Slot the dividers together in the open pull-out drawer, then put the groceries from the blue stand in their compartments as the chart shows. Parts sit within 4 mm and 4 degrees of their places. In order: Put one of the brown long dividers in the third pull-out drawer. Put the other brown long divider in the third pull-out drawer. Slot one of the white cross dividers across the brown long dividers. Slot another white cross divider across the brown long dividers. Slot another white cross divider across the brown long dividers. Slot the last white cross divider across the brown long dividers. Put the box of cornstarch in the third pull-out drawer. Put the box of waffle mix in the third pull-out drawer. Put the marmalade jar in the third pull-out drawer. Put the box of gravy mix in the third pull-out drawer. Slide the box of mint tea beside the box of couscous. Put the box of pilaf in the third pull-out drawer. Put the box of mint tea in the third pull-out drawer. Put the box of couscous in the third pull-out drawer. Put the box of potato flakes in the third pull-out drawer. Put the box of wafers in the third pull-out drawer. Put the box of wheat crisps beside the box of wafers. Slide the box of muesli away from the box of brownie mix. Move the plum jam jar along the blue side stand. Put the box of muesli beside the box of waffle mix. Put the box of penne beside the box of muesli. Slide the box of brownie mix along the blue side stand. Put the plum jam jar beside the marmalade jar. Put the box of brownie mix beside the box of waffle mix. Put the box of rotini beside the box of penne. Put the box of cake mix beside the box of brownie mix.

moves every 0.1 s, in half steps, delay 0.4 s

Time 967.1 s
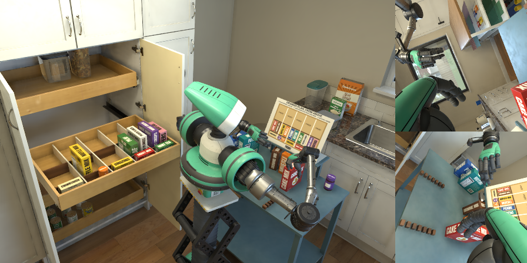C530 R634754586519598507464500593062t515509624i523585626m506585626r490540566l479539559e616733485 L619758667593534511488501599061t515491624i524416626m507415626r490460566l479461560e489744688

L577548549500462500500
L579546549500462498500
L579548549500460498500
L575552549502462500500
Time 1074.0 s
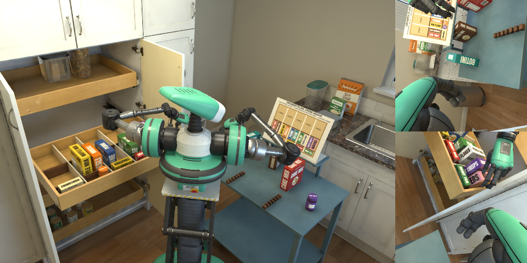C530 R559753670506598519405500531059t515510624i523583625m506583625r490540566l478539559e626731595 L490755697497587550400500493059t515490624i524416625m506416625r490460566l479461559e390710633

B511481414
B511481416
B511482419
B511483423
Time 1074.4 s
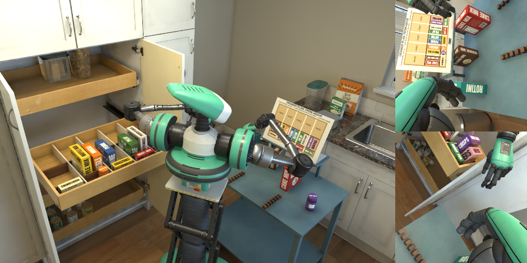C530 R587754658511598517415500552059t515510624i523583625m506583625r490540566l478539559e634731570 L526755700508587549401500517059t515490624i524416625m506416625r490460566l479461559e413710660

B510484428
B509486435
B508487443
B507489451
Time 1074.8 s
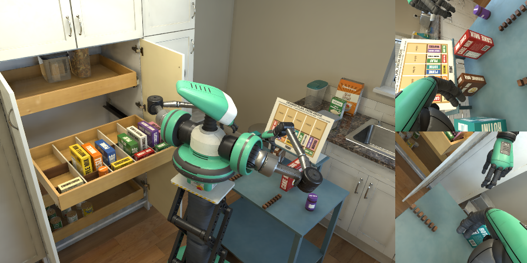C530 R611754639514598514429500571059t515510624i523583625m506583625r490540566l478539559e637731543 L562755695519587546408500539059t515490624i524416625m506416625r490460566l479461559e443710683

B505491460
B504494470
B503496481
B502498491
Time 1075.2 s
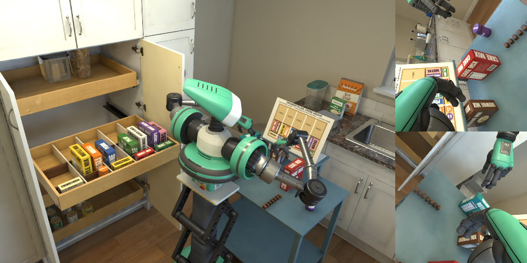C530 R627754622517598512443500582059t515510624i523583625m506583625r490540566l478539559e634731521 L588755685527587541417500555059t515490624i524416625m506416625r490460566l479461559e470710695

hold
hold
hold
hold
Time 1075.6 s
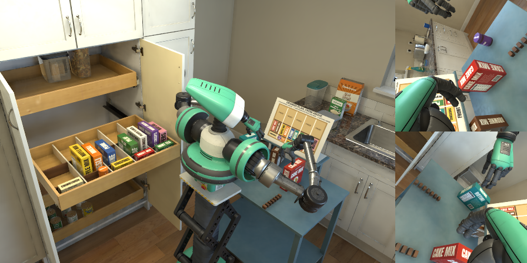C530 R632754613517598510449500586059t515510624i523583625m506583625r490540566l478539559e631731511 L598755679530587539421500561059t515490624i524416625m506416625r490460566l479461559e484710699

hold
L523516513t500504500i500497500m500497500
L545534527500498500500
L568550538i500497500m500497500
L579556546500498500500
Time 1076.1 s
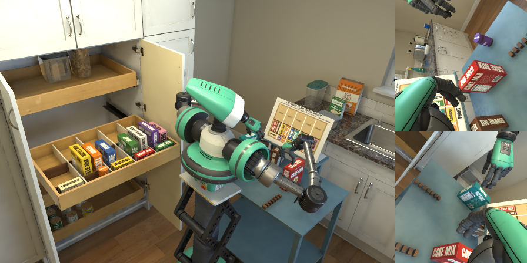C530 R632754613518598510450500586059t515510624i523583625m506583625r490540566l478539559e631731510 L598755679531587539421500561059t515490624i524416625m506416625r490460566l479461559e485710699

L583562548502498500500
L583562548502496498500e581522495
L583562548
L583560548
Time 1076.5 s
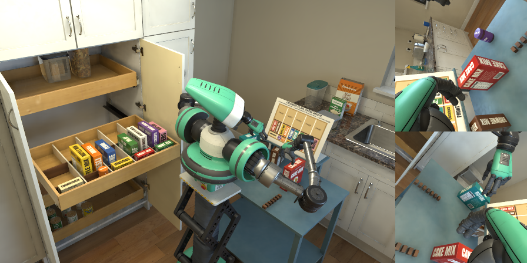C530 R632753613518598510450500586059t515510624i523583625m506583625r490540566l478539559e631731510 L606761684530587539421500561065t515493624i524413625m506413625r490460566l479461559e492712700

L579564546502498498500
L572566543502496498500
L549562530
L524554515
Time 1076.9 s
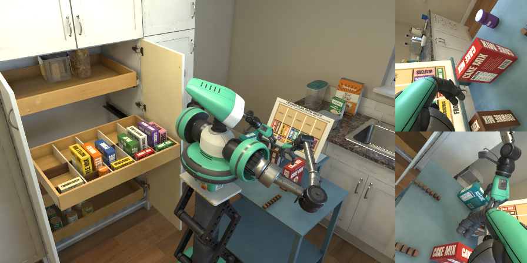C530 R632754613518598510450500586059t515510624i523583625m506583625r490540566l478539559e631731510 L624774693529587540419500559066t515494624i524413625m506413625r490460566l479461559e509717699

L507532505
hold
hold
hold
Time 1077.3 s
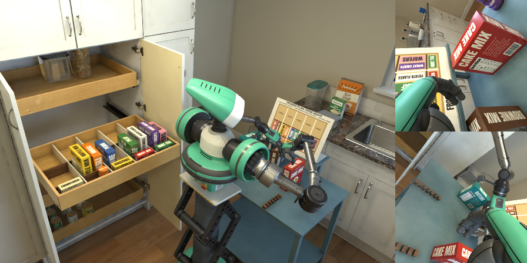C530 R632754613518598510450500586059t515510624i523583625m506583625r490540566l478539559e631731510 L638787701528587540419499558066t515494624i524413625m506413625r490460566l479461559e524724694

hold
hold
L502500500
hold
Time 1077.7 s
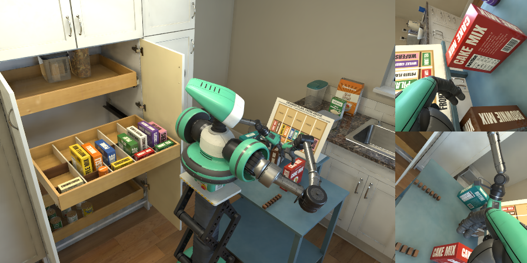C530 R632753613518598510449500586059t515510624i523583625m506583625r490540566l478539559e631731510 L639791702529587541418500558066t515494624i524413625m506413625r490460566l479461559e525727692

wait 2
L505518507500500502500
L511536513
L514544516
L514538518
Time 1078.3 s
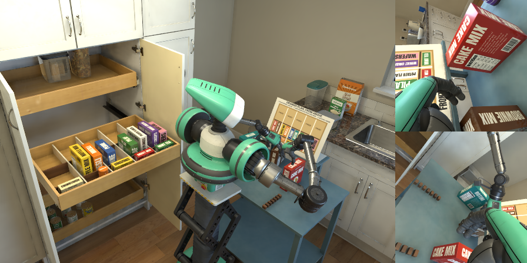C530 R632754613518598510449500586059t515510624i523583625m506583625r490540566l478539559e631731510 L639791702529587541418500558066t515494624i524413625m506413625r490460566l479461559e526727692

L512534518
L508530515
L505518509
hold
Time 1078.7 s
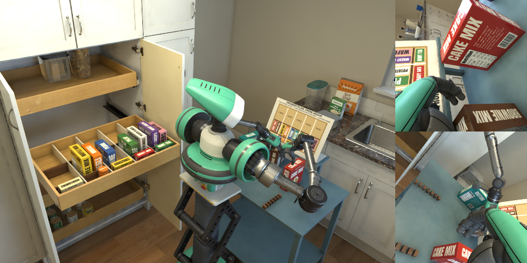C530 R632754613518598510450500586059t515510624i523583625m506583625r490540566l478539559e631731510 L641797704528587540419499558066t515494624i524413625m506413625r490460566l479461559e529730690

hold
hold
Lt500494500i500505500m500505500
hold
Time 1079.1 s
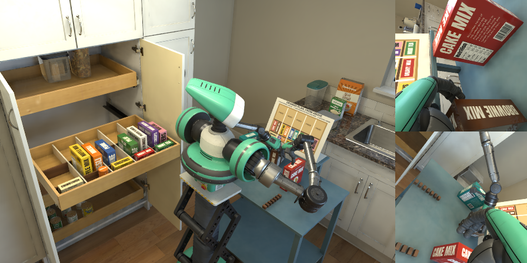C530 R632754613518598510449500586059t515510624i523583625m506583625r490540566l478539559e631731510 L643803707528587540419499558066t515494624i524413625m506413625r490460566l479461559e533734686

Lt500494500i500505500m500505500
Lt500495500i500505500m500505500
Lt500496500i500505500m500505500
Lt500496500i500499500m500499500
Lt500493499i500503499m500503499
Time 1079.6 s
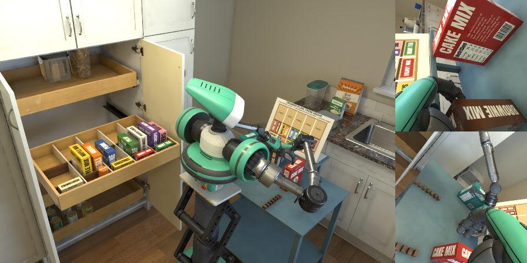C530 R632754613518598510449500586059t515510624i523583625m506583625r490540566l478539559e631731510 L643803707528587541419499558058t515490624i524417625m506416625r490460566l479461559e533734686

Lt501476495i499512498m500512497r500499498l500499498
Lt503463489i498522496m499521494r500500497l500500497
Lt504460487i498523496m499522494l501500497
Lt504459486i498525495m499524493r500500497l501500498
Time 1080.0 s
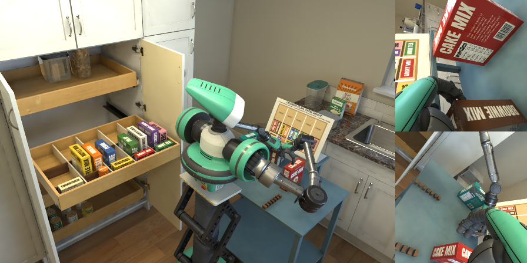C530 R632754613518598510450500586059t515510624i523583625m506583625r490540566l478539559e631731510 L643803706528587541419499558052t515486624i524419626m506419625r490460566l479461559e533734686

Lt504458485r500500497l501499498
Li498523495r500500497l500500498
Lm500522493r500500497l500500498
hold
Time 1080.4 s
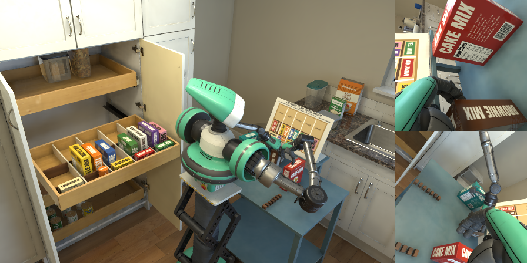C530 R632754613518598510449500586059t515510624i523583625m506583625r490540566l478539559e631731510 L643803707528587541419499558047t515483624i524421625m506421625r490460563l479461556e533735686

Lr500499497l500499498
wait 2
R507500491 L500498498500498500500r499499499l500499499
R521498476 L499494494500494500500e499484506
R530498465 L497494488500490500500
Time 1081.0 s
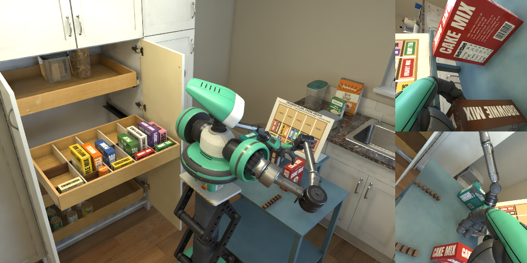C530 R632754613518598510449500586059t515510624i523583625m506583625r490540566l478539559e631731510 L643803707528587541418499558047t515483624i524421625m507421625r491459558l479460553e533734686

R530498463 L496494479500486500500r500499499l500499499
R522500470 L495496475500484500500
R510500485 L495494475500482500500
L495496477498482500500e499482508
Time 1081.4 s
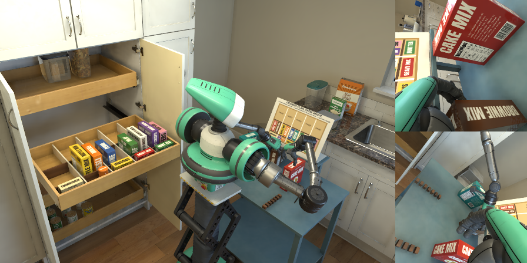C530 R635753610518598510449500586059t515510624i523583625m506583625r490540566l478539559e630729508 L643803706527587541417499556047t515483624i524422625m507421625r490458557l478459552e533733686

L495498477498482500500e497486506
L495496477500482500500e502496502
L495496475500482500500e500502500
L497496473500482500500t506457484r500499500
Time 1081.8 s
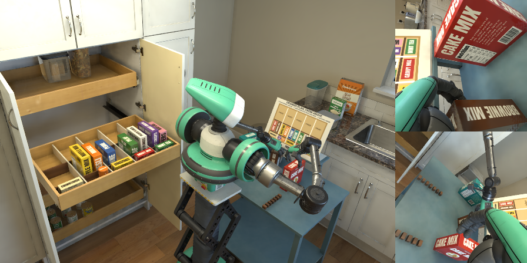C530 R639753606518598510450500586059t515510624i523583625m506583625r490540566l478539559e628725502 L642803702522587545411499546047t515483624i524422625m507421625r490458556l478458551e532730688

L495498475500482500500
L497496477500482500500
L496496479500480500500
L495498477500482500500
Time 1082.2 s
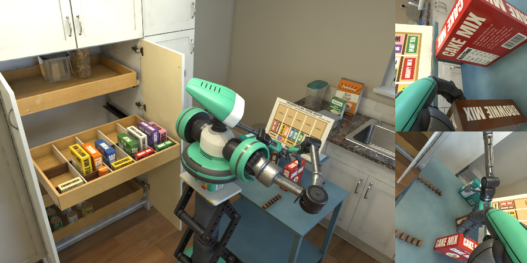C530 R639754606518598510450500586059t515510624i523583625m506583625r490540566l478539559e628725502 L641803697515587547406499533047t515483624i524422625m507421625r490457556l478458551e532729689

L495496475500482500500
L495498477500482500500
L497498477500482500500
L497498477500482500500
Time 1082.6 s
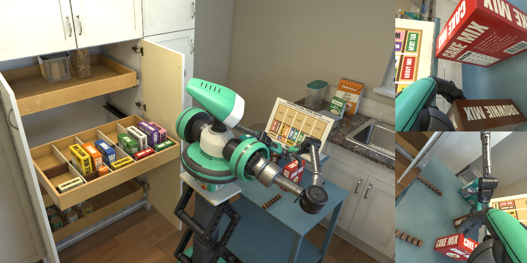C530 R639754606518598510450500586059t515510624i523583625m506583625r490540566l478539559e628725502 L640803693510587548402499521047t516483624i524422625m507421625r490457556l478458551e532731688

L497496475500482500500
L495498477502482500500
L494498479502482500500
L497498477500482500500
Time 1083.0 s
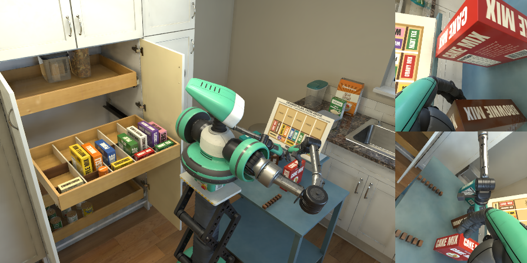C530 R639754606518598510450500586059t515510624i523583625m506583625r490540566l478539559e628725502 L639802688503587549400500508047t516483624i524422625m507421625r490457556l478458551e534733686

L497496477500480500500
L497496477500482500500e518500488
L495496477500482500500
L494496479500482500500
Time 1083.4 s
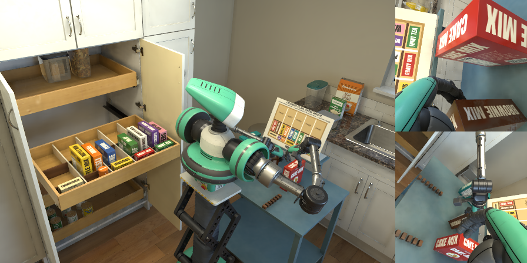C530 R639754606518598510450500586059t515510624i523583625m506583625r490540566l478539559e628725502 L637803684498587549400500497047t516483624i524422625m507421625r490457556l478458551e535735684

L497498477500482502500
L496498479502482502500
L497498477502482500500
L495498477500480500500
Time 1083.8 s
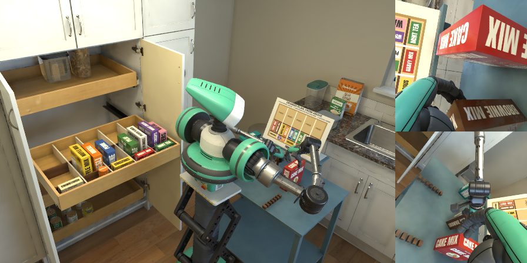C530 R639754606518598510450500586059t515510624i523583625m506583625r490540566l478539559e628725502 L636802680492587549401500484047t516483624i524422625m507421625r490457556l478458551e538735682

L495498477500482500500
L494496479500482500500
L496496479500482500500
L496496479500482500500
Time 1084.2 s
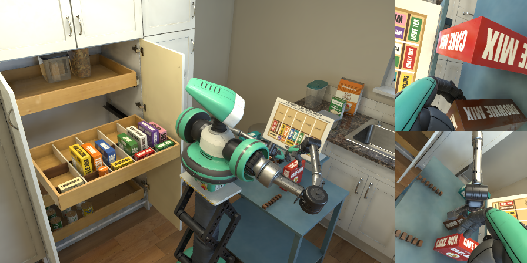C530 R639754606518598510450500586059t515510624i523583625m506583625r490540566l478539559e628725502 L635802675485587547405500470047t516483624i524421625m507421625r490457556l478458551e542737677

L497498477500482500500
L496498479500480500500
L495498477500482502500
L494498479502482502500
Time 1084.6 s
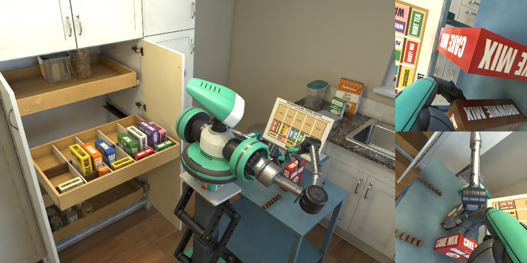C530 R639754606518598510450500586059t515510624i523583625m506583625r490540566l478539559e628725502 L634802672480587545409499459047t516483624i524422625m507421625r490457556l478458551e545738675

L494498479502482500500
L496496479500482500500
L496496479500482500500
L496498479500482500500e519498478
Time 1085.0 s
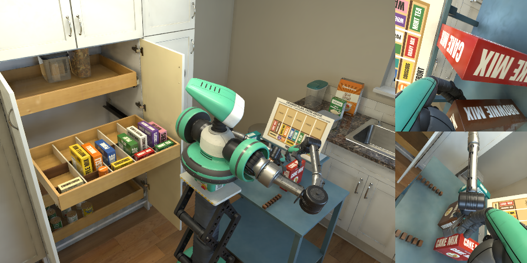C530 R639754606518598510450500586059t515510624i523583625m506583625r490540566l478539559e628725502 L633802667474587542415499448047t516483624i524422625m507421625r490457556l478458551e548740670

L496502481500486500500
L497502490500490500500
hold
hold
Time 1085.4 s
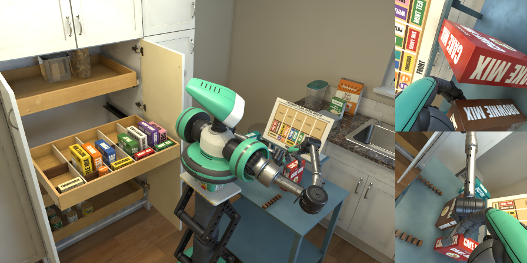C530 R639754606518598510450500586059t515510624i523583625m506583625r490540566l478539559e628725502 L632802663469587538422499438047t516483624i524421625m507421625r490457556l478458551e551741666

hold
hold
hold
R500500498
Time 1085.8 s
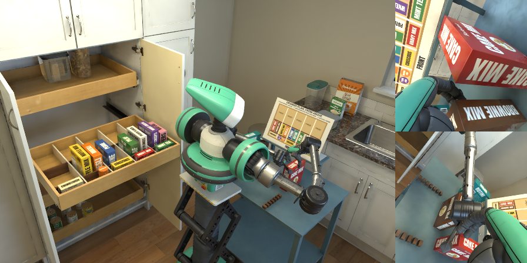C530 R638754606518598510450500586059t515510624i523583625m506583625r490540566l478539559e628725502 L632803661467587537426500433047t516483624i524421625m507421625r490457556l478458551e553741663

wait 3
Rt500496500i500504500m500504500 Lt502477495i499512499m499512498
Lt500501500i500501500m500501500
Rt500497500 Li500499500m500499500
L498502500t500501500i500499500m500499500
Lt500501500i500498500m500498500
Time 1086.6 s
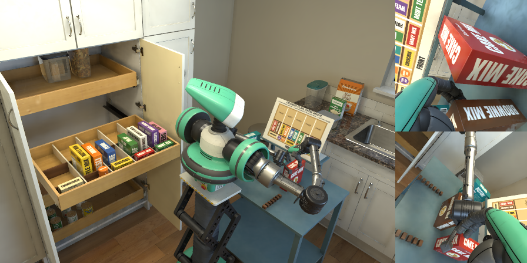C530 R639754605518598510450500586059t515510624i523583625m506584625r490540566l478539559e628725502 L632803661467587537425500433047t516483624i524421625m507421625r490457556l478458551e553741663

Lt500502500i500498500m500498500
Lt500509500i500492500m500492500r500502503l500502503
Lt500510500i500488500m500488500r500503504
Lt500507500i500491500m500491500r500502506l501502506
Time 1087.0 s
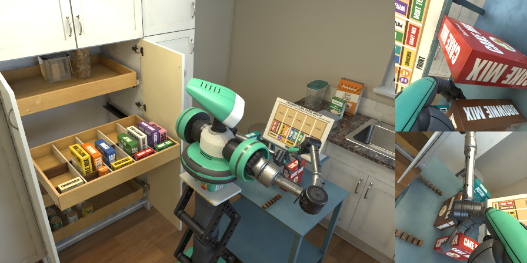C530 R639754605518598510450500586066t515507624i523587625m506587625r490540566l478539559e628725502 L632803661467587537426499433052t515486624i524419625m507419625r490457556l478458551e553741663

Lt500502500i500499500m500498500l500500504
Li500504500m499504500l500500502
Li500504500r500500502l500500502
Lm500503500r500500502
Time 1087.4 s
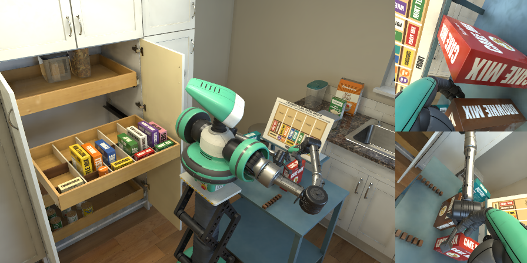C530 R639754605518598510450500586066t515507624i523587625m506587625r490540566l478539559e628725502 L631803661466587536426499433071t515495625i524408625m507408625r490459559l478460553e553741663

Li500501500r500500502
Lr500500502l501500501
hold
L500488500l500500501
L500466500l500501501
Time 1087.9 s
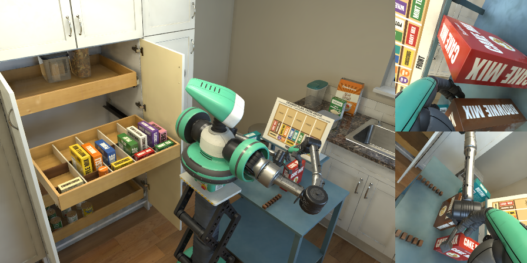C530 R639754605518598510450500586066t515507624i523587625m506587625r490540566l478539559e628725502 L631803661466587536426499433069t515495625i524411625m506411625r490460564l478460558e553741663

L498442500500502500500
L494420501500504500500
L481422504496514500500
L465440510494524501500e456474565
L452458515492532501500
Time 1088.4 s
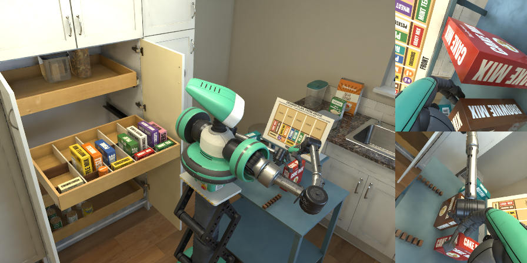C530 R639754605518598510450500586066t515507624i523587625m506587625r490540566l478539559e628725502 L631799661467587536426499433069t515495625i524411625m507411625r490460566l479461560e553740664

L446464516490536501500
R499500506500504498500 L446468514490538501500
R500500516501514494500 L446470514490538501500
R502500530501524492500 L448468514490538501500
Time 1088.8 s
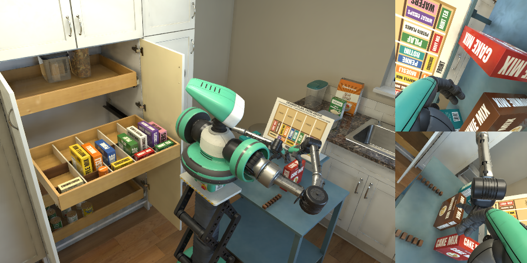C530 R639754605518598510450500586066t515507624i523587625m506587625r490540566l478539559e628725502 L627785663471588538418498443069t515495625i524411625m507411625r490460566l479461560e548735673

R503500541501530490500 L448468514490536501500
R503502545501534488500 L448468516490536501500
R503502547502536486500 L448468516490536501500e411472536
R504500549502536484500 L448468516490538499500
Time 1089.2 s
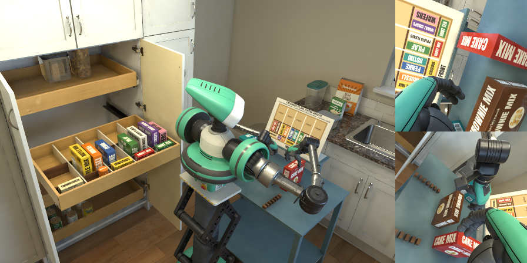C530 R639754608521597509455501589066t515506624i523587625m506587625r490540566l478539559e628726503 L616778666482590539406495467069t515495625i524411625m507411625r490460566l479461560e533732687

R504500549502536484500 L448468514490538499500
R503500547502536486500 L446468516490536501500
R503500547502536486500 L448468516490536501500
R504500549502536486500 L448468516490536501500
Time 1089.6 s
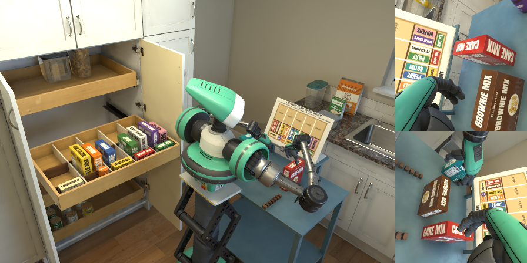C530 R640754617530595504478503597066t515506624i523587625m506587625r490540566l478539559e631731511 L606772669492593536400494493069t515495625i524411625m507411625r490460566l479461560e516728695

R504502549502536486500 L450468516490536499500
R505502547502534486500 L450468518490536501500
R503502547502534486500 L450468518490538501500
R503502541501530488500 L450468518490536501500
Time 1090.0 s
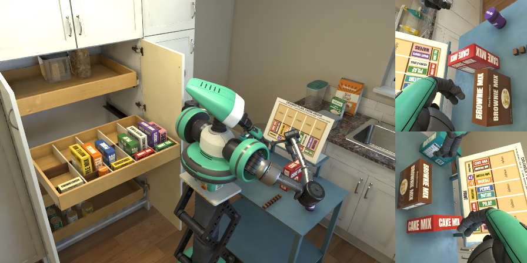C530 R641754626539592495503504600066t515506624i523587625m506587625r490540566l478539559e634737525 L596765672501595532402495520069t515495625i524411625m507411625r490460566l479461560e497722699

R502502532501524490500 L450468516490536499500
R502500520501516494500 L458472515492532499500
L466478512494524501500
L479486508494516501500
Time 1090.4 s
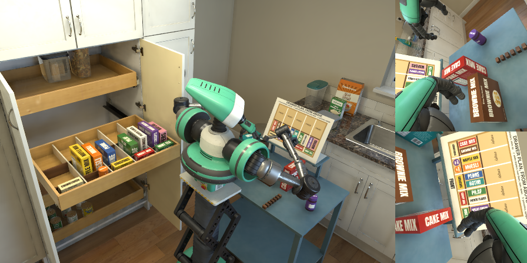C530 R642755636545588486527501596066t515506624i523587625m506587625r490540566l478539559e635740541 L586759675508597524411496545069t515495625i524411625m507411625r490460566l479461560e481717698

hold
hold
hold
hold
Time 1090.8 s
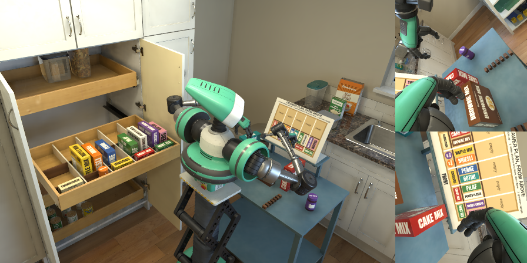C530 R643755639546587482536500593066t515506624i523587625m506587625r490540566l478539559e635741549 L578754678513598518422499562069t515495625i524411625m507411625r490460566l479461560e472714695

B498502500
B491507502
B481515504
L490498499 B473522506
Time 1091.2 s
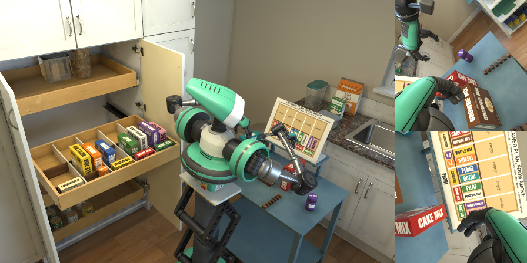C530 R643755639546587482536500593066t515506624i523587625m506587625r490540566l478539559e635741549 L577753678513598516423500564069t515495625i524411625m507411625r490460566l479461560e471714695

B470525507
B470525507
B473522506
R510504499500500500500 B480516504
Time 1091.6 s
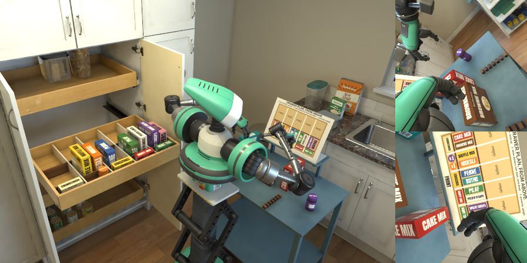C530 R638756640546587482535500594066t515506624i523587625m506587625r490540566l478539559e630741549 L572754678512598516422499563069t515495625i524411625m507411625r490460566l479461560e466714695

hold
hold
hold
hold
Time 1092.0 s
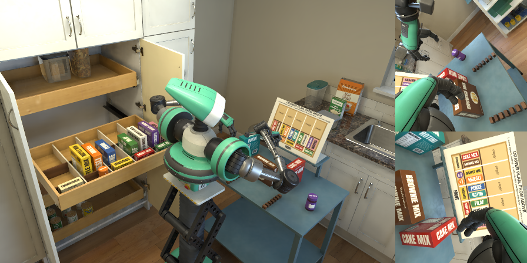C530 R618754641547586483533500594066t515506624i523587625m506587625r490540566l478539559e615741551 L552753679513598516421500561069t515495625i524411625m507411625r490460566l479461560e448714693

hold
hold
hold
hold
